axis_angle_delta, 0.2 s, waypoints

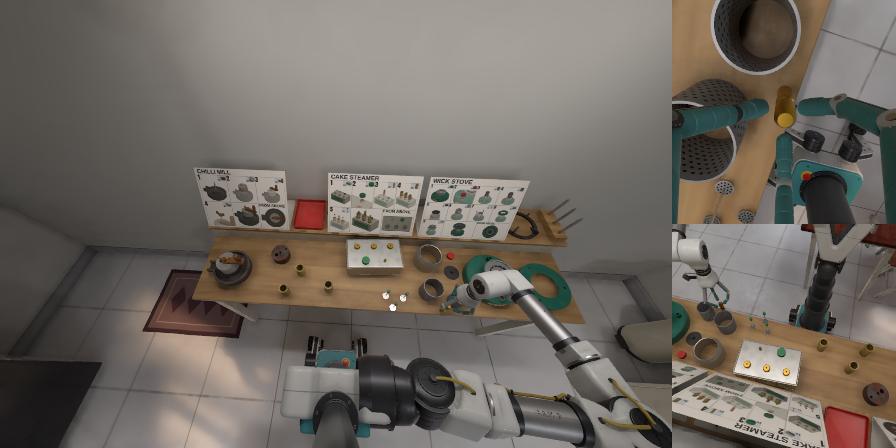R 311 -474 89, 0 0 -100, -97 23 0, 30, tips 0 -22 200, 18 10 199, -18 11 199. Base. Camera 67 -8 1081, 54 3 -84, 5 -100 -1

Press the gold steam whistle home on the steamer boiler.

position: -0.1 0.0 -1.2; gripper: 3.2; thumb: 0.0 -0.1 0.0; index: 0.1 0.1 0.0; middle: -0.1 0.1 0.0
base: 0.0 0.0 0.0
